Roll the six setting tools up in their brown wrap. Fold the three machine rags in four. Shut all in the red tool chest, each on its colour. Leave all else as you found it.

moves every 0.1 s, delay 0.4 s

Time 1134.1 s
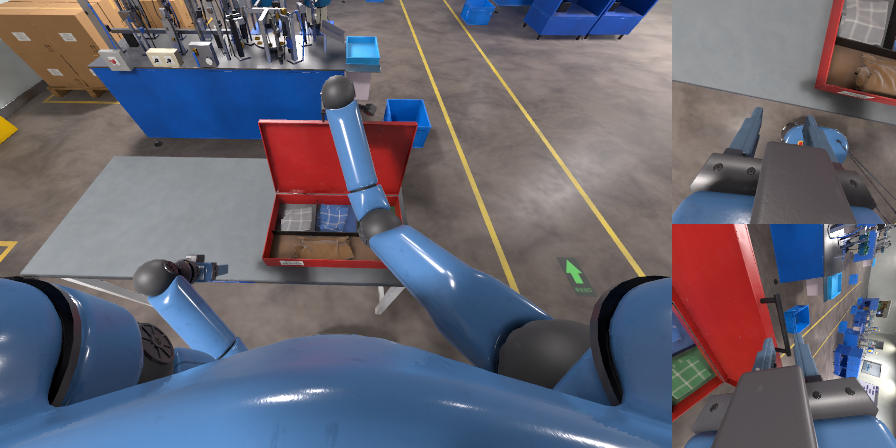C558 R503604424501563578501422563028e527611316 L406668313500591542600500501059e456651236 E500558

R500503504
R500503504
R500503504500500500495
R500503504
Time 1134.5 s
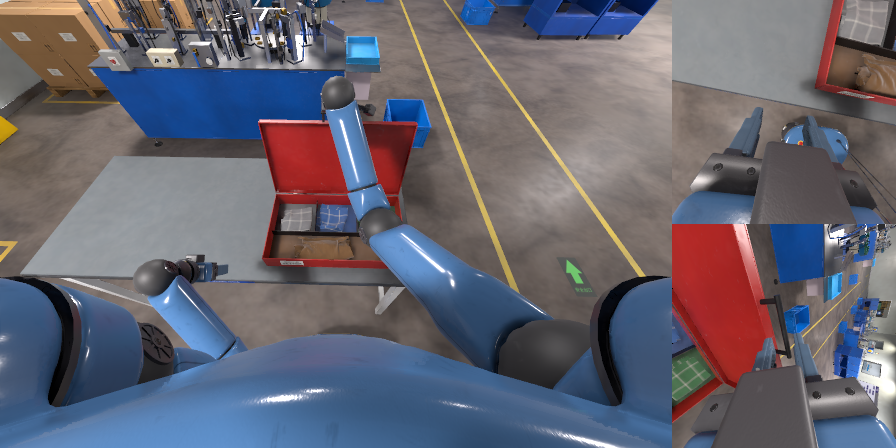C558 R503606425501563578501422563028e527611316 L406668313500591542600500501059e456651236 E500558

R501503505500500500493
R501503504
R500503504
R500503504
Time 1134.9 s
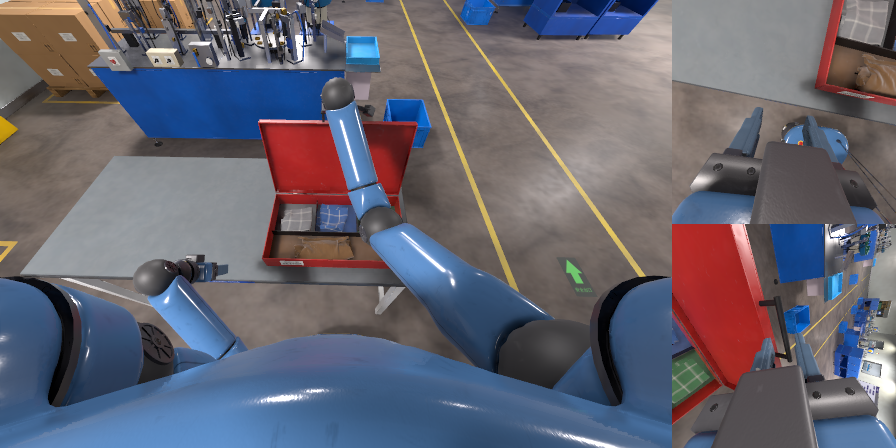C558 R503607427501563578501422563031e527610317 L406668313500591542600500501059e456651236 E500558

R500503504
R500503504
R500503504500499500503
R500502504
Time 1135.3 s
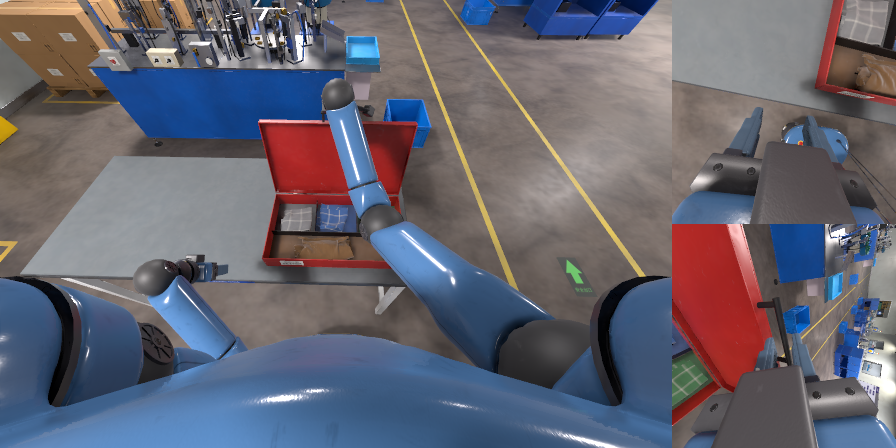C558 R503609429501563578501422563024e528609317 L406668313500591542600500501059e456651236 E500558

R501502504
R501503504
R500503504500500500503
R500502504500500500495
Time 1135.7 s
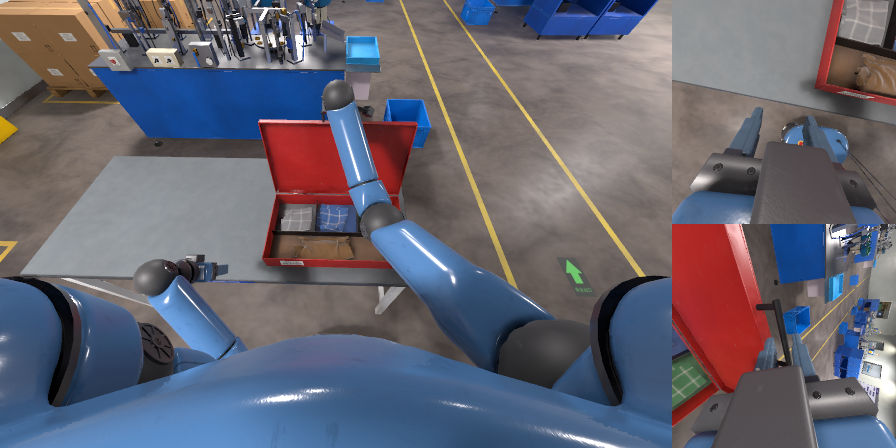C558 R503610431501563578500422563024e528608318 L406668313500591542600500501059e456651236 E500558

R500502503
hold
R500500500500500500505
hold
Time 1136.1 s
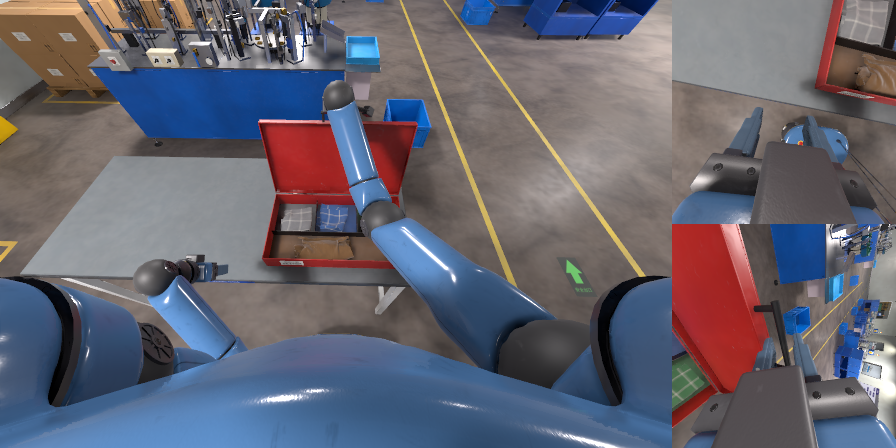C558 R503612433500563578500422563027e528607319 L406668313500591542600500501059e456651236 E500558

hold
hold
hold
hold
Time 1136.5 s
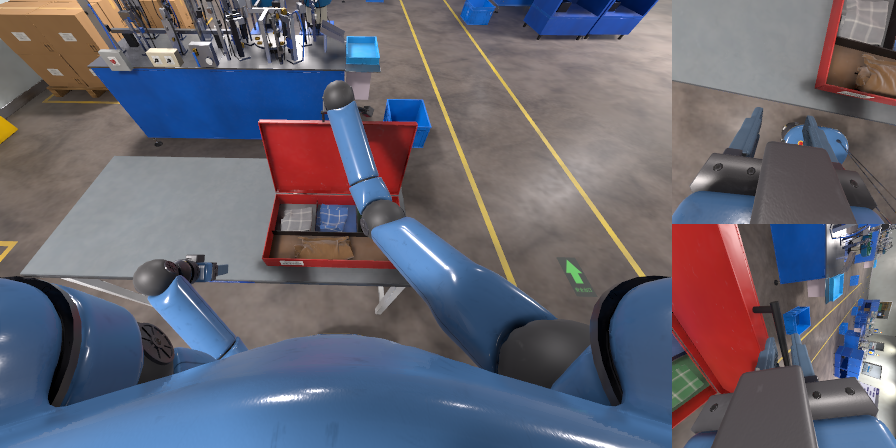C558 R503612433501563578500422563022e528607319 L406668313500591542600500501059e456651236 E500558

hold
R500500500500500500493
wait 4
R500500499500500500496
R500500499500500500494
R500499500500500500496
R500499500
hold
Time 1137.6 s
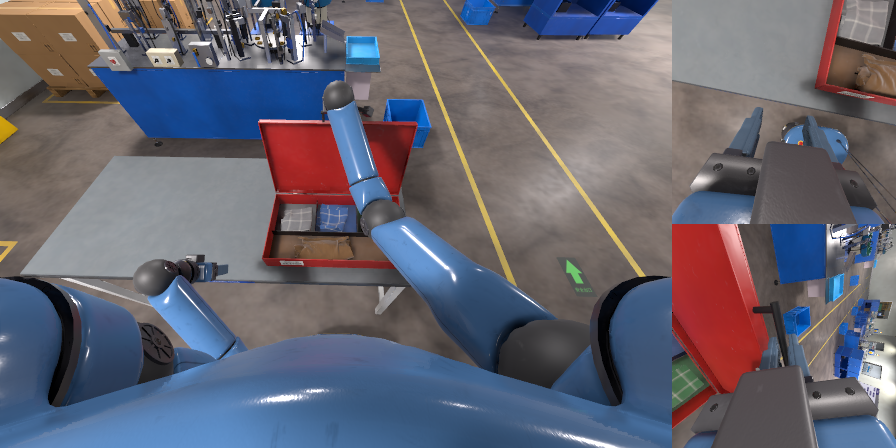C558 R503612433501563578500422563015e528607319 L406668313500591542600500501059e456651236 E500558

R500499500501500500497
R500499500501500500497
R500499500500500499497
R500499500500500499497
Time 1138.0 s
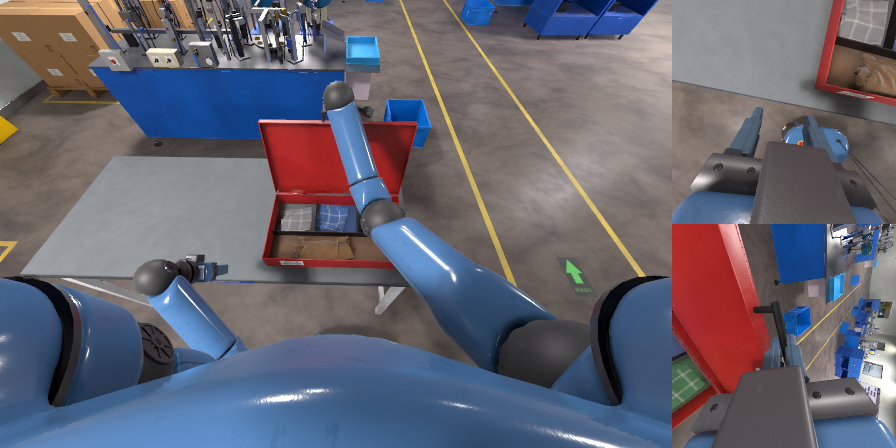C558 R503612433501563578501422563010e528607319 L406668313500591542600500501059e456651236 E500558

hold
R500499497500499500497
R500498490500499500497
R501497482500500499500 L500500499
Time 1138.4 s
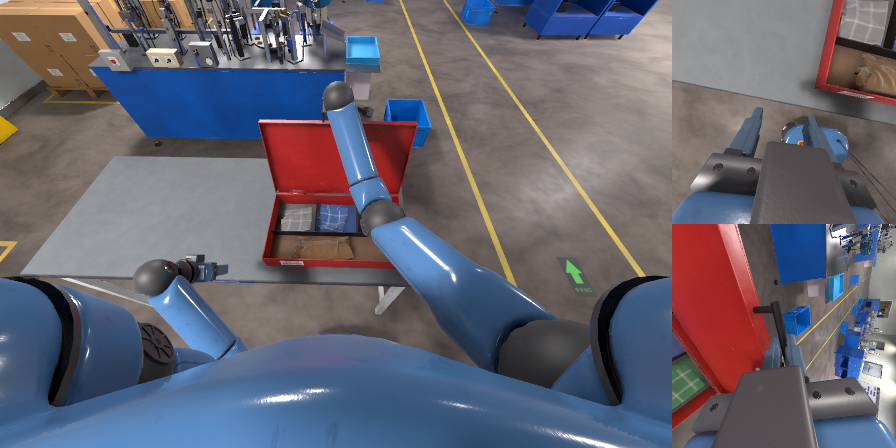C558 R503612433501563578501422563010e528607319 L406668313500591542600500501059e456651236 E500558

R501497474
R501497469
R500498469498499499500
R500500470
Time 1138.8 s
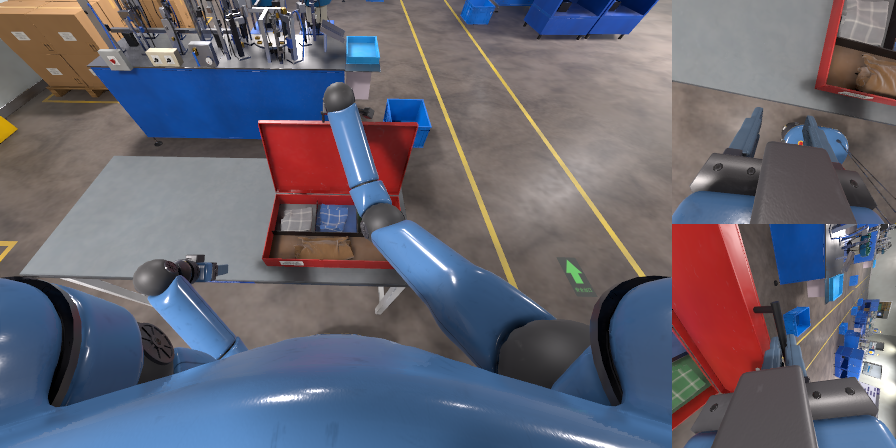C558 R503612430500563578501422563010e528609317 L406668313500591542600500501059e456651236 E500558

R500501471
R501502471
R501503471498500498500
R501504471
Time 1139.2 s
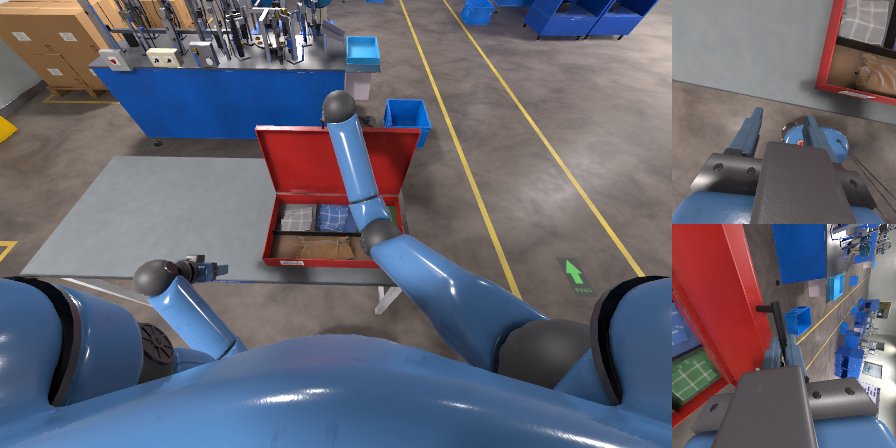C558 R503610418500563578501422563010e529617312 L406668313500591542600500501059e456651236 E500558

R502505471498500498500
R503506471
R503508473498500499500
R503509474
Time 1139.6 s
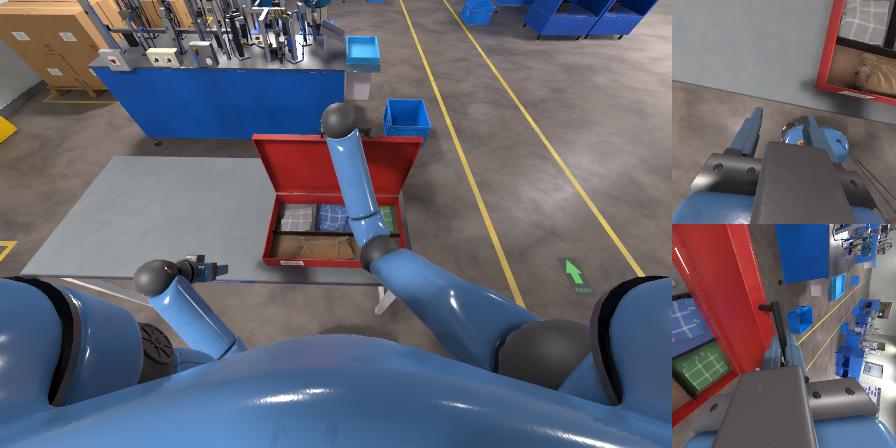C558 R503611406500563578501422563010e529624305 L406668313500591542600500501059e456651236 E500558

R503511473498500498500
R503512473498500498500
R503514474
R502515475498500498500
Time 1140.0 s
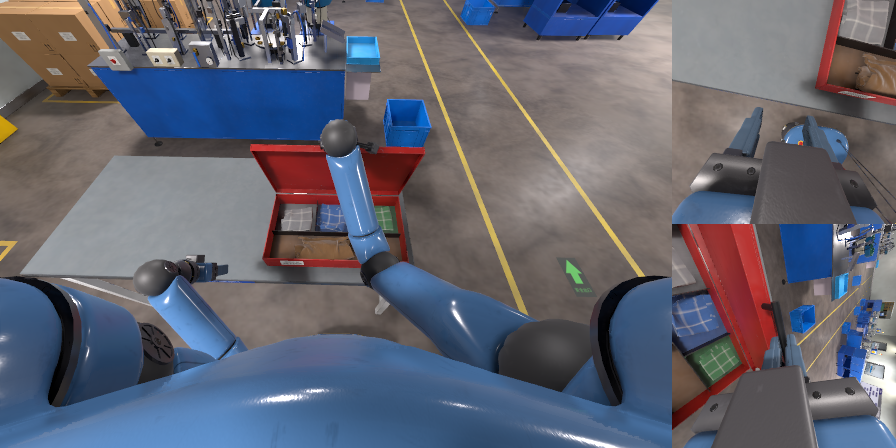C558 R503613393500564577501423564010e529630298 L407668313500591542600500501059e456651236 E500558

R502516475497500498500
R502516477
R503516480
R503515483
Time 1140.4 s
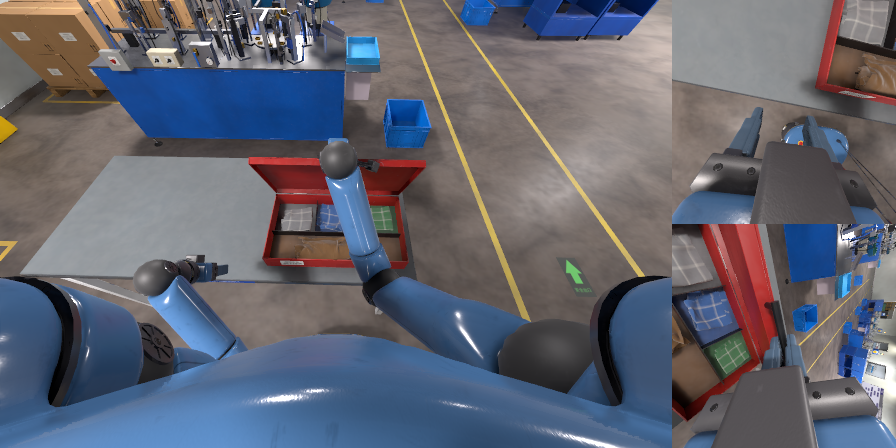C558 R503617381499564577501423564010e531636290 L407668313500591542600500501059e456651237 E500558

R503513487498500498500
R504510493
R504506499
hold
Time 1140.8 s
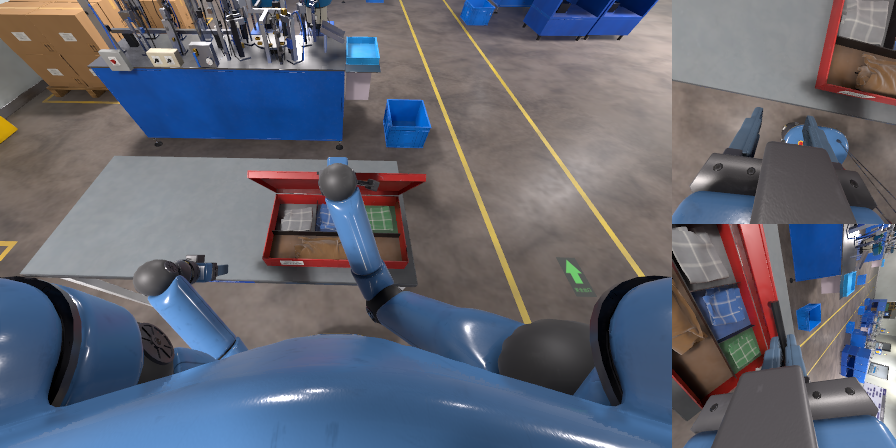C558 R502622370499565576501424565010e533642281 L407668313500591542600500501059e456651237 E500558

R504504502
hold
R504505501
R506509496498501498500
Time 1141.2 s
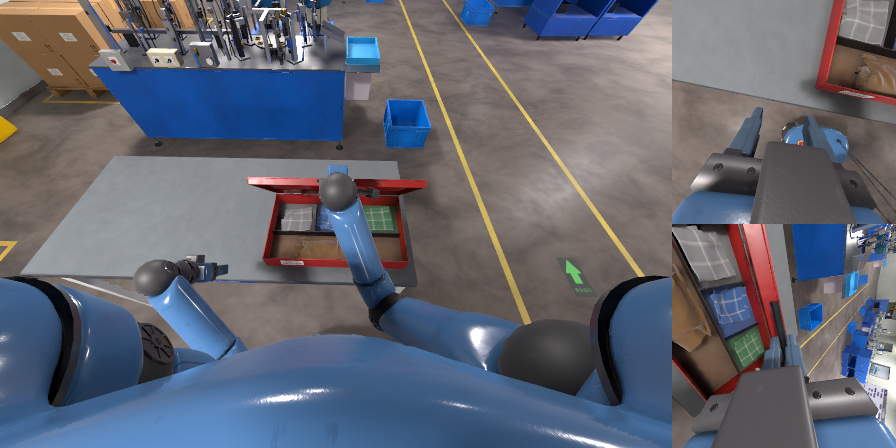C558 R502625367499566575501425566010e535644278 L407668313500591542600500501059e456651237 E500558

R507515490
R508520486498501497500
R508523483
R508525483498501497500
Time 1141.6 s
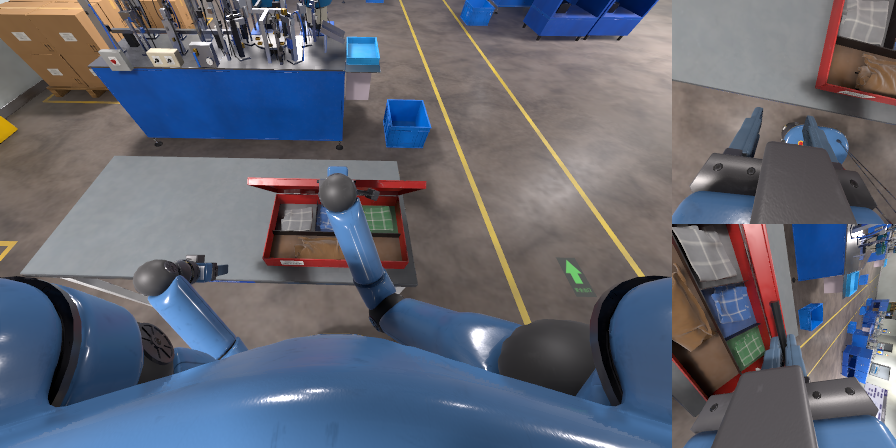C558 R502625366499566575501425566010e535644277 L407668313500591542600500501059e456651237 E500558

R508525484
R507525484498500497500
R507525485
R506526486498500497500
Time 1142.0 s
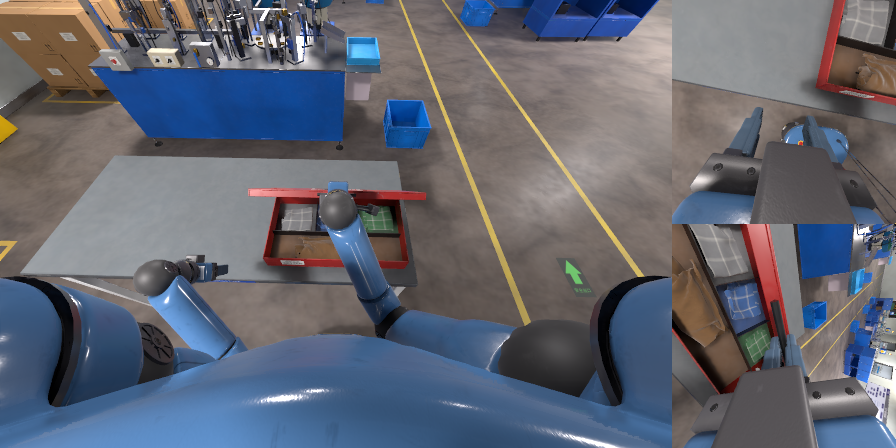C558 R503632358500567574501426567010e539647270 L407668313500591542600499501059e457651237 E500558

R506527486
R506528487
R506528488499500498500
R506528488
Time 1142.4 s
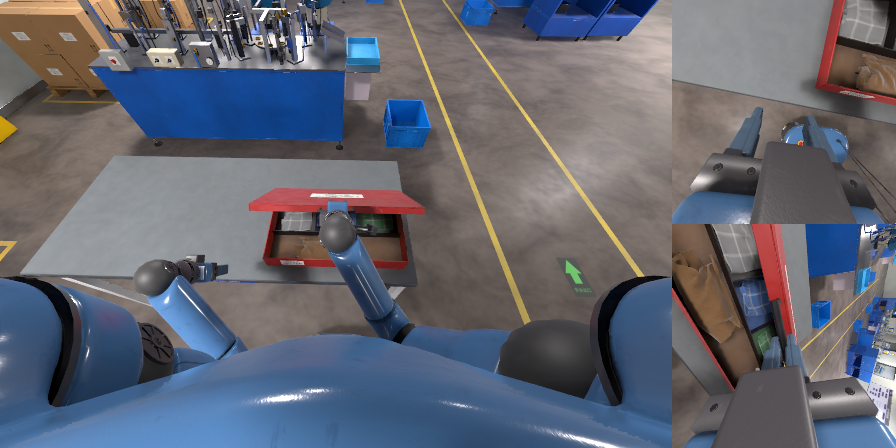C558 R503641349501568573501427568010e544650260 L407668313500591542600499501059e457651237 E500558

R506529489499500497500
R506529490498500497500
R507529491
R506530492
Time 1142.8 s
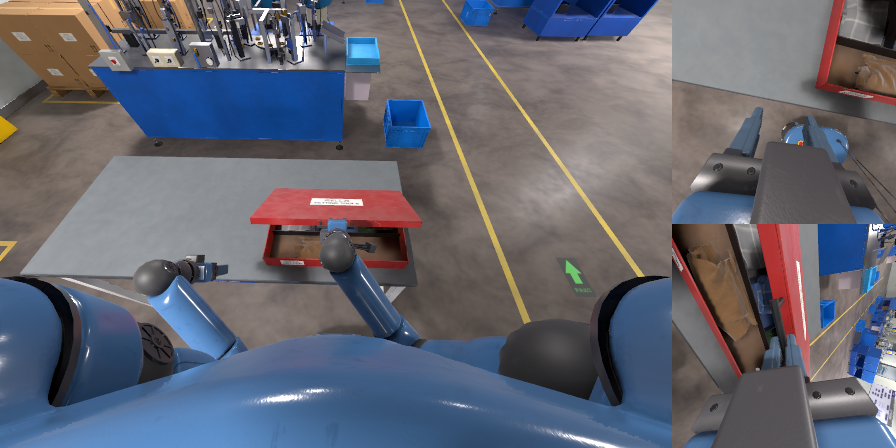C558 R503652341500569572501428569010e551652252 L407668313500591542600499501059e457651237 E500558

R505530492
R504529492499500498500
R504528493
R503528494
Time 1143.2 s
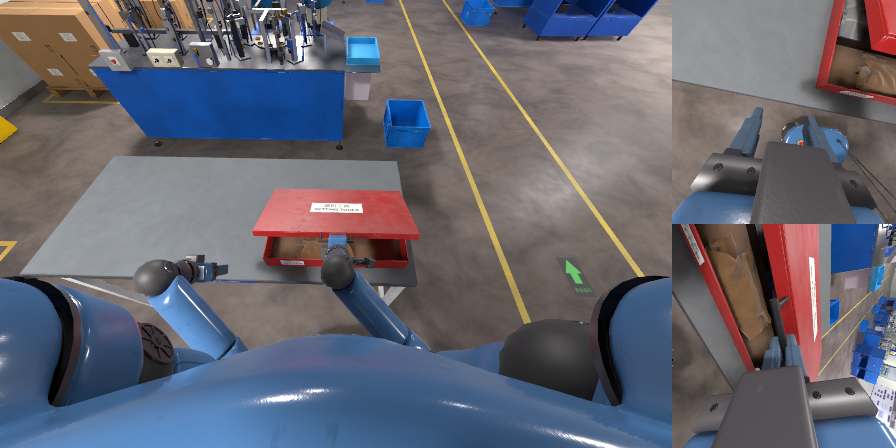C558 R503664335500570571501429570010e558652245 L407668313500591542600500501059e456651237 E500558

R503528495
R503526497499500498500
R503523498
R503518499
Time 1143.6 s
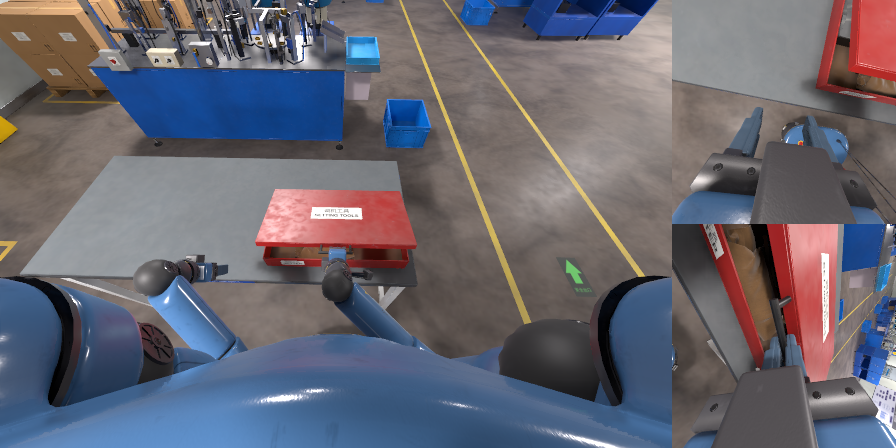C558 R503676331500571571501429571010e563652240 L407668313500591542600500501059e456651237 E500558

R503512500
R503506501
hold
R503501502500500498500
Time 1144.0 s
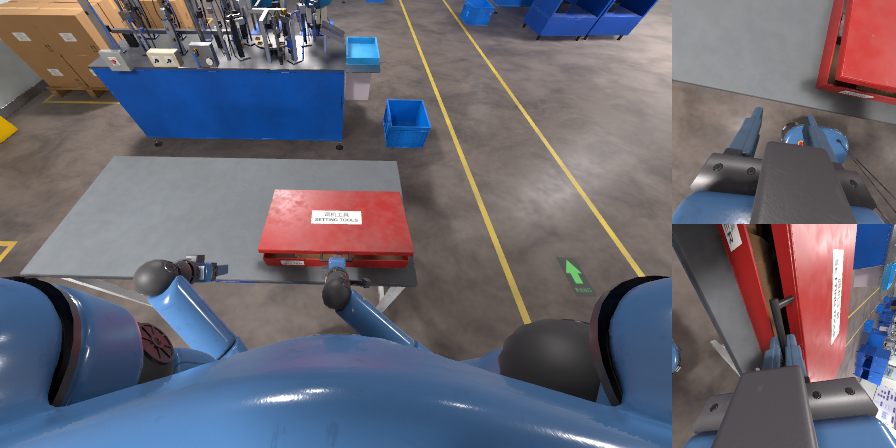C558 R503686329501571570501430571010e565651239 L406668313500591542600500501059e456651237 E500558

hold
R503501502
R503503502
R503505501500500498497
R502506501501500498500
R502507500
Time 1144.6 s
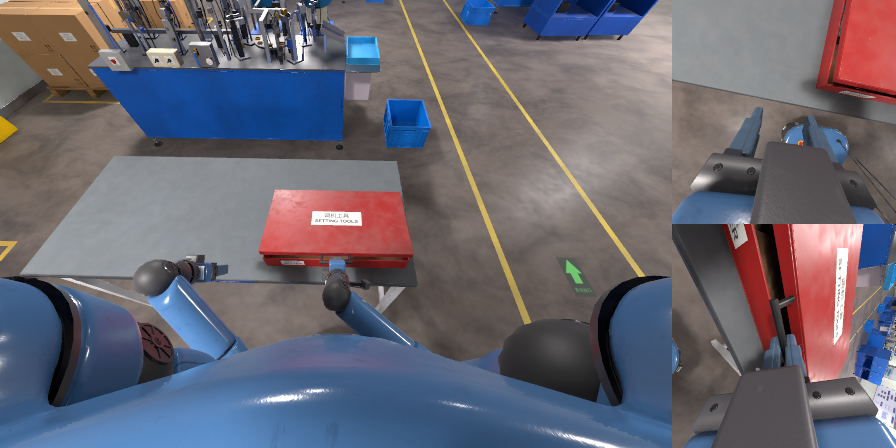C558 R503688328501571570500430571010e566651238 L407668313500591542600500501059e456651237 E500558

R503507500
R503507500
R503508500
R503508500
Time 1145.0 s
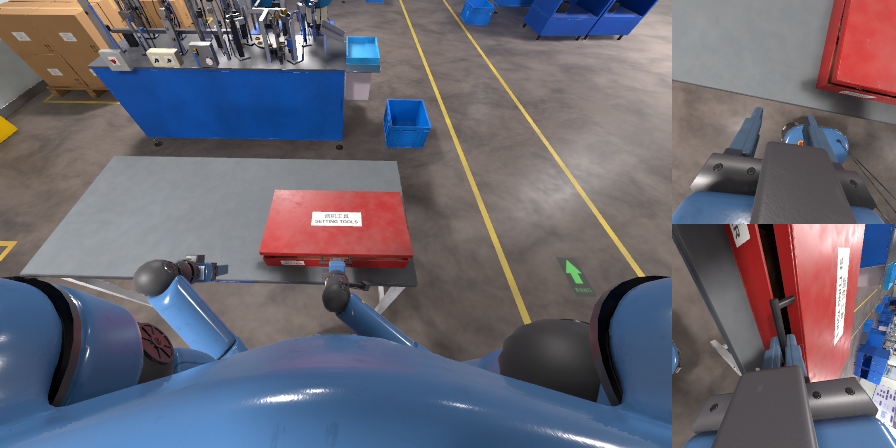C558 R503690328501571571500429571010e566651238 L406668313500591542600500501059e456651237 E500558

R503507500
R503505501
R503504501
R503504501
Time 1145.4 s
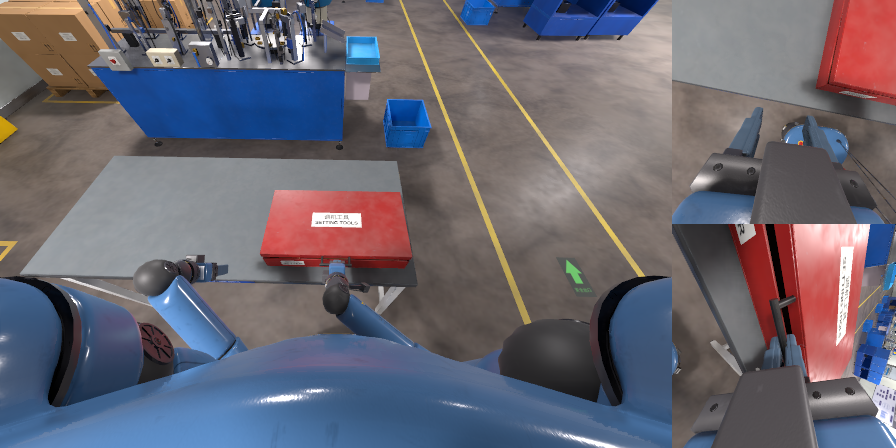C558 R503693328501570571500429570010e566651238 L407668313500591542600500501059e456651236 E500558

hold
hold
hold
hold
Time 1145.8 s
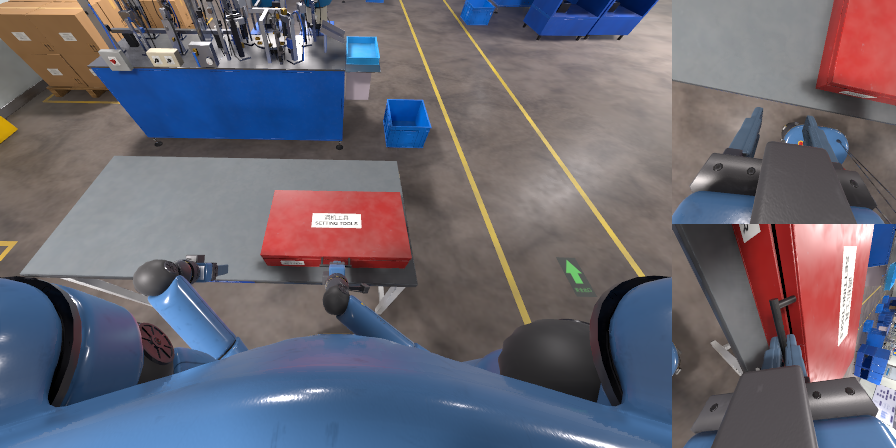C558 R503695328501571571500429571010e566651238 L407668313500591542600500501059e456651237 E500558

R503501500
R503501500500500498497
R502502499500500498497
R502503499
hold
R502502499
R502502499
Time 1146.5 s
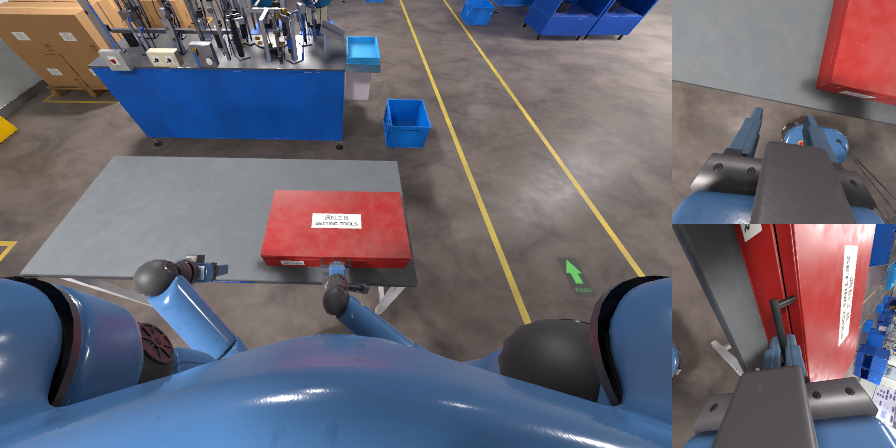C558 R503696327501570571500429570010e566651238 L407668313500591542600500501059e456651236 E500558

R502502499
R502503499
hold
R502504499
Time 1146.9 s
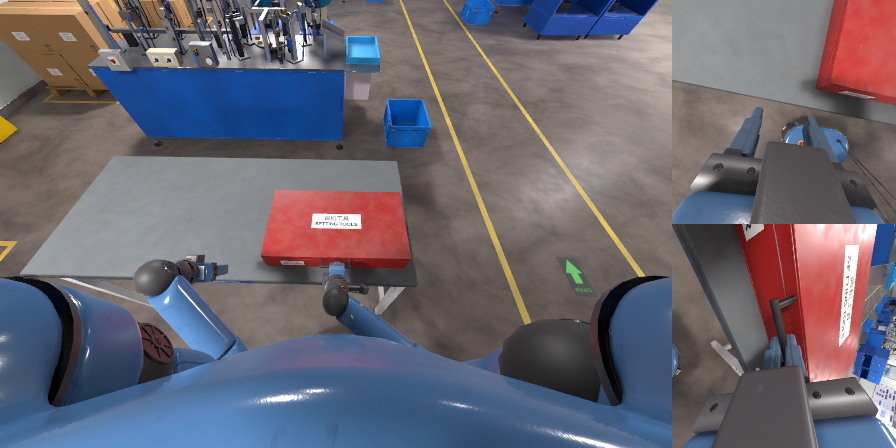C558 R503697327501570571500429570010e566651238 L406668313500591542600500501059e456651236 E500558

R501500500500500500500
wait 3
R501500499500500499497
R501500499500500499497
R500500500500500500500
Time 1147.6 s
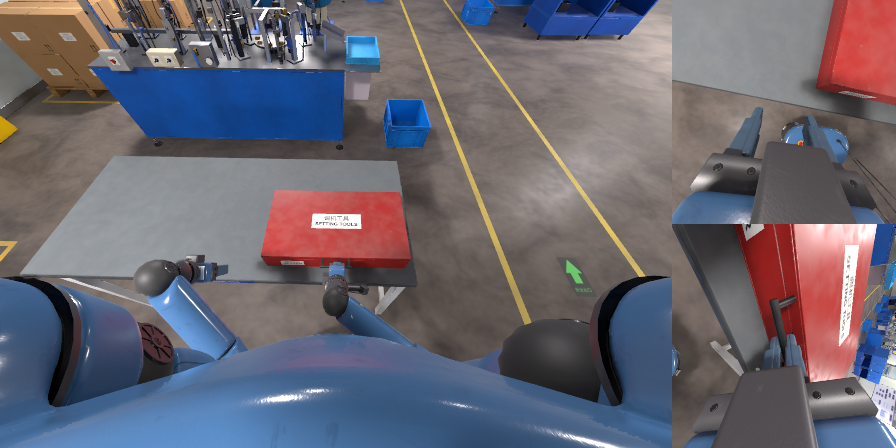C558 R503697327501570571501429570010e566651238 L406668313500591542600500501059e456651236 E500558

hold
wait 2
R500500500500500500514
hold
hold
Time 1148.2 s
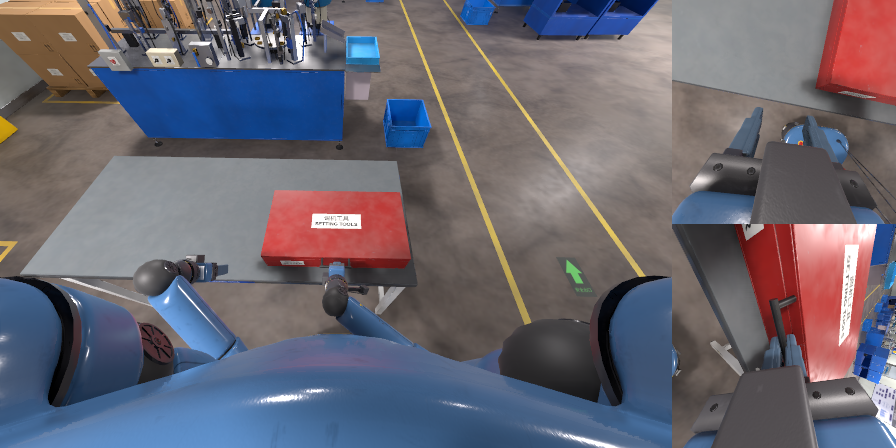C558 R503697328501570571501429570010e566651238 L406668313500591542600500501059e456651236 E500558

hold
hold
hold
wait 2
R501494492499499499500 L500500500500500500505
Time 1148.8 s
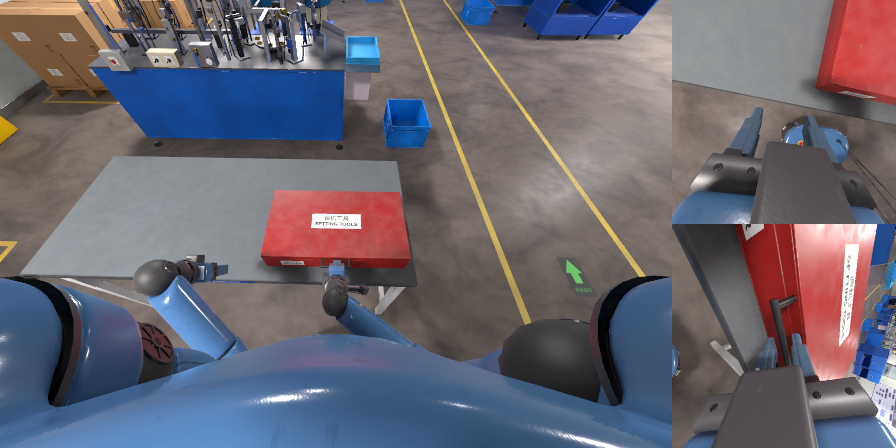C558 R503697327502570571501429570024e566651238 L406668313500591542600500501059e456651236 E500558

R501489485 L500500500500500500507
R500485483
R500482485500501500516 L500499500500500500512
R504481491499502502500
R511482495498503504530 L500500500500500500505
R520483497498503504500
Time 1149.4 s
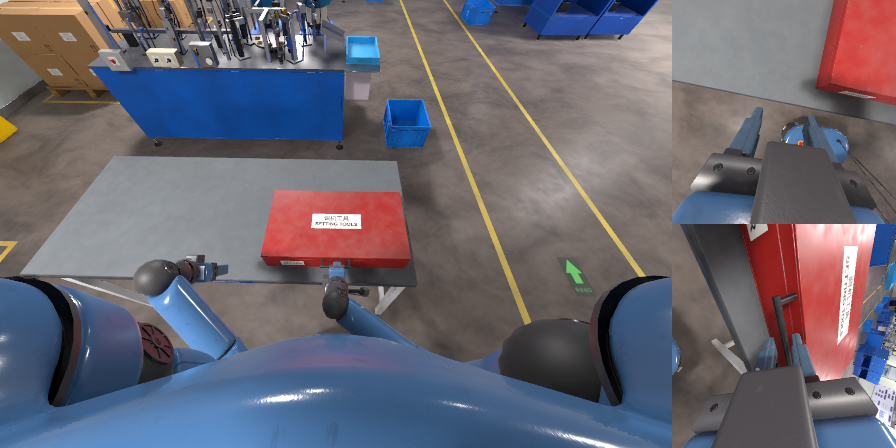C558 R503694324501571571499429571024e568651237 L406668313500591542600500501059e456651236 E500558

R525483498499503504537 L500500500500500500505
R528484499499504505500
R529486500498504505516 L500499499500500500504
R527489500498504504500
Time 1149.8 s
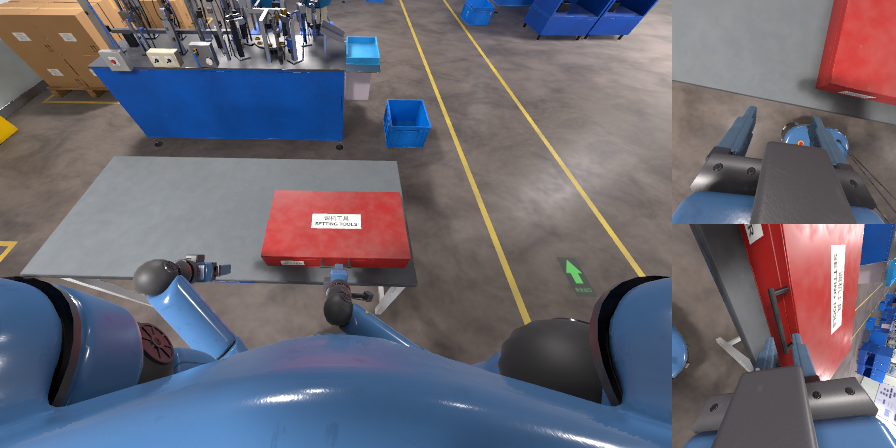C558 R505686319501572570504430572031e572650236 L406668313500591542600500501076e456651236 E500558

R525489501498505504509 L500500500500500500504
R525489501498505504500
R526491499499505504506 L500500500500500500504
R525492499499505503500
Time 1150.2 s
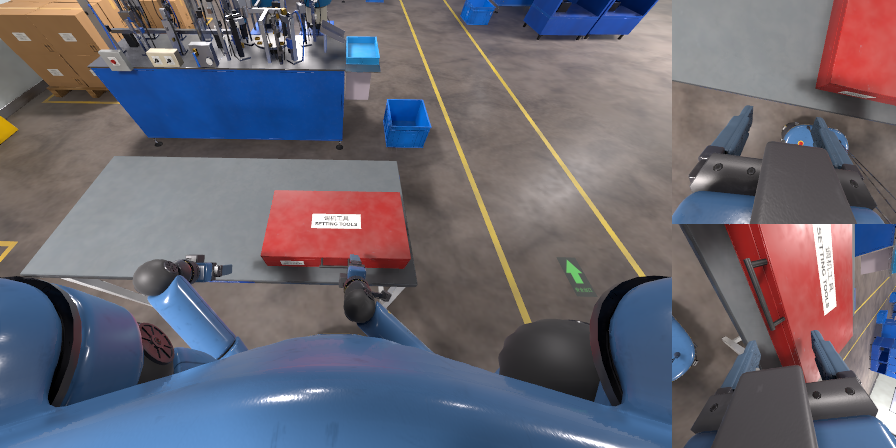C558 R517679319499574568512433573076e577648227 L406668313500591542600500501085e456651237 E500558

R523493500499504503504
R518495500499503503500
R512497499499503502500
R506498500
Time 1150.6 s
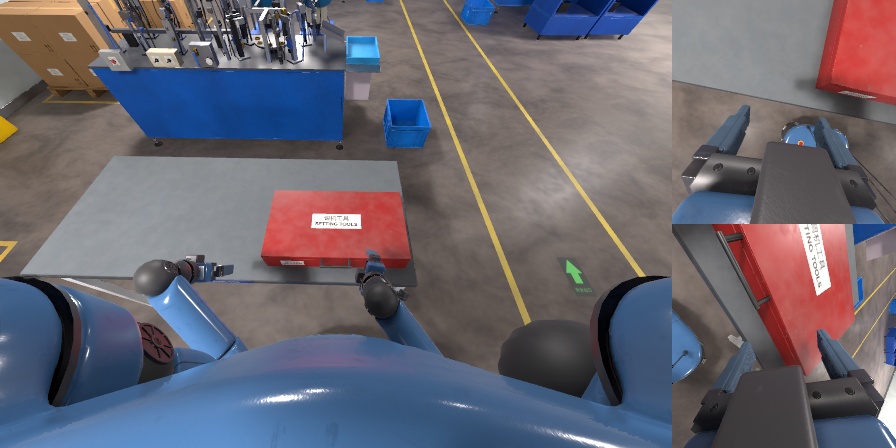C558 R529675319499576565522436574091e577645218 L406668313500591542600500501093e456651236 E500558

hold
hold
hold
hold
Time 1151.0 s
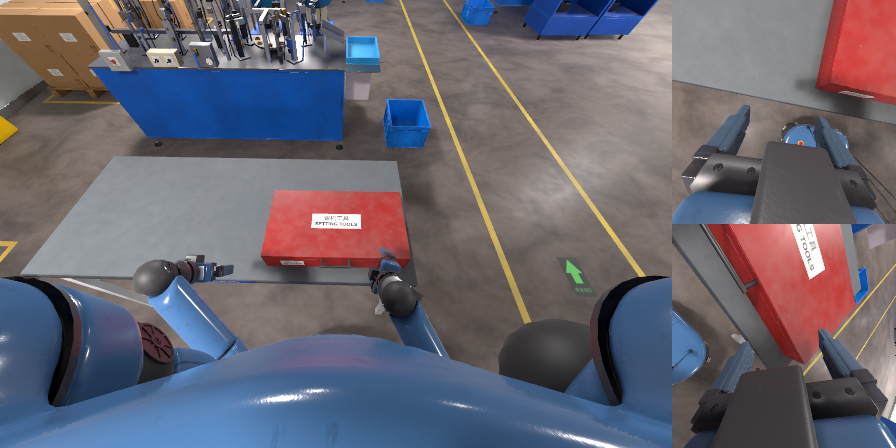C558 R537673319499577564529439574094e574644212 L406668313500591542600500501093e456651237 E500558

hold
hold
hold
hold
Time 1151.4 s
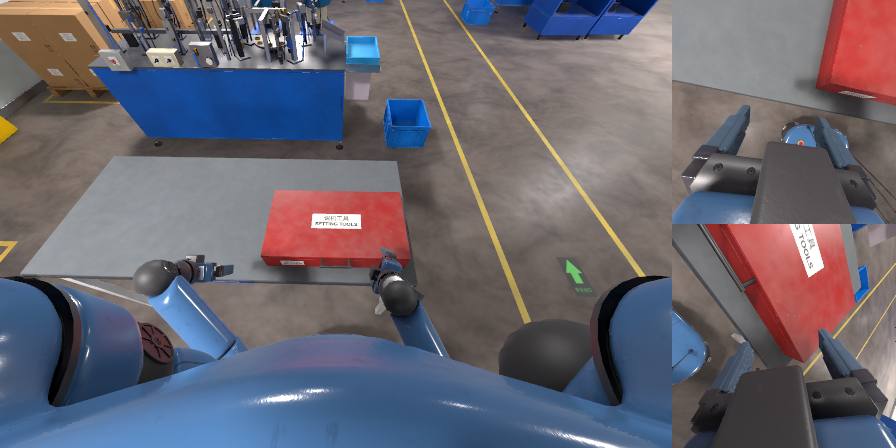C558 R537673319500577564529439574094e573644212 L406668313500591542600500501093e456651236 E500558

hold
hold
hold
hold
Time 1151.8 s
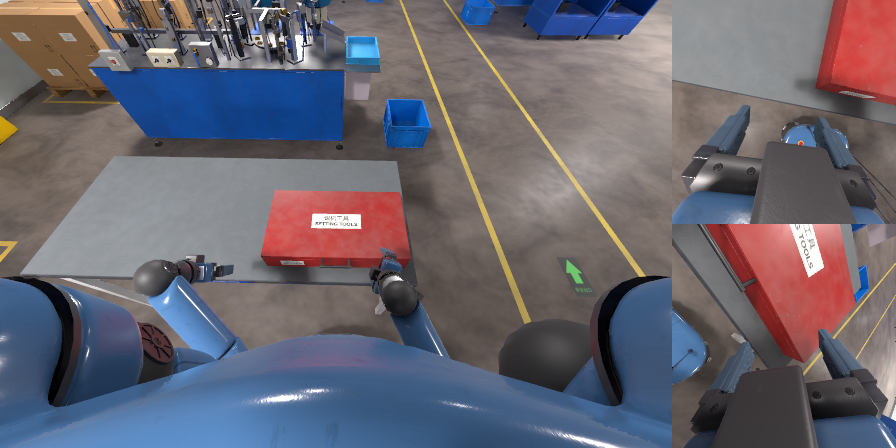C558 R537673319500577564529439574094e573644212 L406668313500591542600500501093e456651236 E500558

done
